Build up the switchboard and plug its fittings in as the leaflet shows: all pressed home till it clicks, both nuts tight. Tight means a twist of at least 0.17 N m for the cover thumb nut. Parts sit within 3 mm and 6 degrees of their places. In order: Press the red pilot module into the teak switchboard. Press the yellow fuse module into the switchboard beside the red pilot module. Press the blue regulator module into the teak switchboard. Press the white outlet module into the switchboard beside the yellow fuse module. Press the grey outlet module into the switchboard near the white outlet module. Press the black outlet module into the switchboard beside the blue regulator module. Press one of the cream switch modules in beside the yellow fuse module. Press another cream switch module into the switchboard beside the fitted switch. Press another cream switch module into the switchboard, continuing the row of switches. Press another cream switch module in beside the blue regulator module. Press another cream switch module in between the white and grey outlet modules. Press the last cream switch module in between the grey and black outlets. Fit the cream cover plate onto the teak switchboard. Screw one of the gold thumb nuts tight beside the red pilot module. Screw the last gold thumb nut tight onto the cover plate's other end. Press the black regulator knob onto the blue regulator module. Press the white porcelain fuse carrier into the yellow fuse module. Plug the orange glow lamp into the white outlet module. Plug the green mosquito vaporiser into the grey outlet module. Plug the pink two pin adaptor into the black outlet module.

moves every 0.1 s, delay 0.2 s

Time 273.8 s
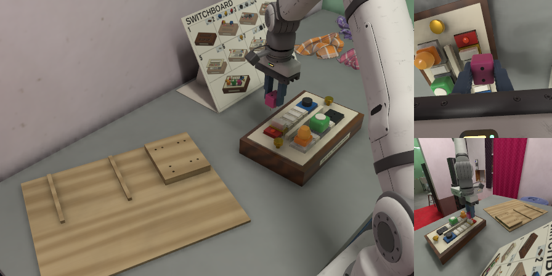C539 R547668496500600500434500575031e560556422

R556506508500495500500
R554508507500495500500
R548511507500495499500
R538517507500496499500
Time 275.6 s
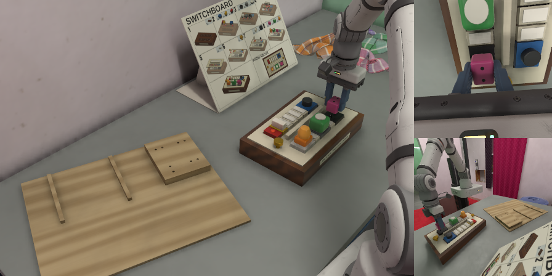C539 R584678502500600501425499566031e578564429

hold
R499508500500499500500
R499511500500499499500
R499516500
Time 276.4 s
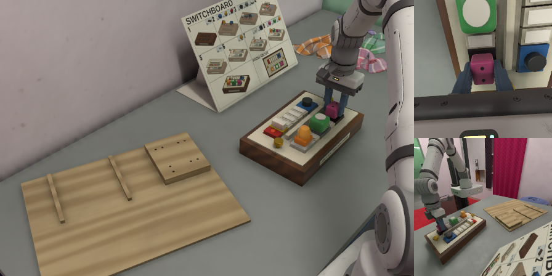C539 R584682502501600501425501566031e578566430

R499513501
R499510500
R499507500
hold
hold
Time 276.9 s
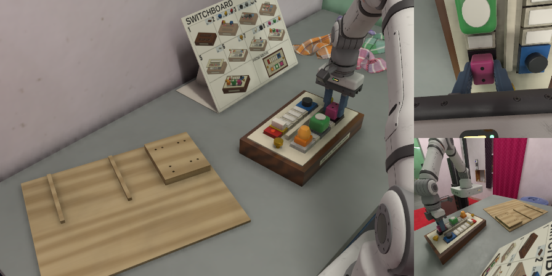C539 R584683502501600500425501566031e578567431

R499506500501500500514
R499505500501500500509
hold
R500503501
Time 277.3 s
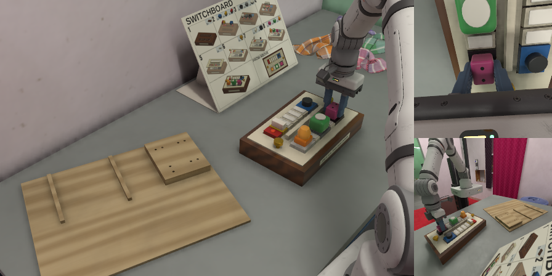C539 R584683502501600501425500566035e578566430

hold
R501501500
R500493499
R500483499500500500520
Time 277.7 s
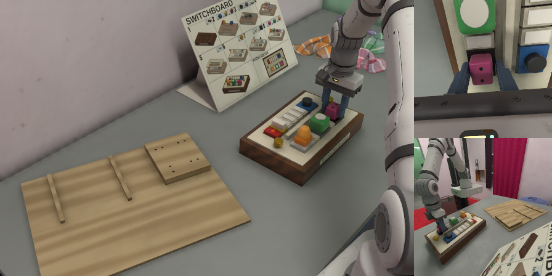C539 R584683502501600501425500566040e578566430

R500469500
R500460499
R500454493
R500456485
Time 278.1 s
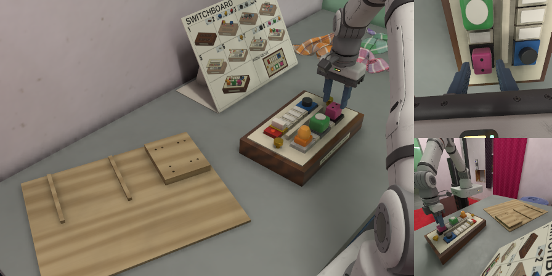C539 R584673502501600501425500566045e578562427

R500465478
R499476475
R498486477
R498492482
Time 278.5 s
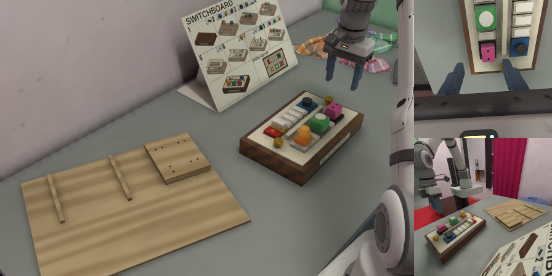C539 R584655496501600502425500566060e577550418

R499499490
hold
hold
R500504500
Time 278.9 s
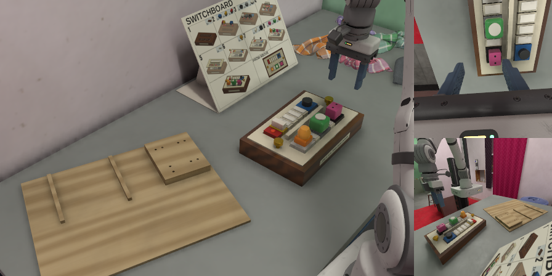C539 R584651490501600501425500566060e576544411

hold
hold
hold
hold
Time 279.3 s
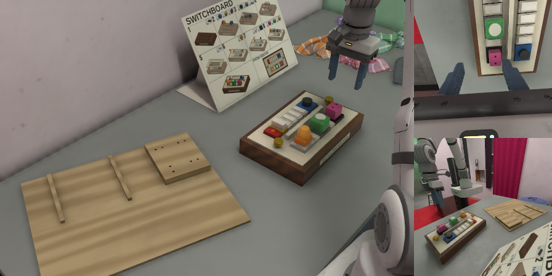C539 R584651490501600501425500566060e576544411

hold
hold
hold
hold
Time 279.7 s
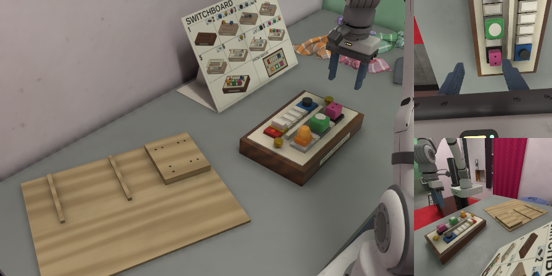C539 R584651490501600501425500566060e576544411

done
